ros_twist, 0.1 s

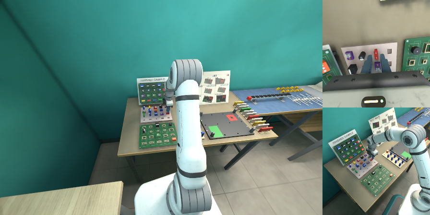R 609 -113 862, 0 0 -100, -98 18 0, 22. Camera 4 126 1470, 71 -21 -67, -29 -96 0

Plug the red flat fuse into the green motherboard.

twist: {linear: {x: 0.002, y: 0.000, z: -0.071}, angular: {x: 0.00, y: 0.00, z: 0.00}}
gripper: {position: 0.022}
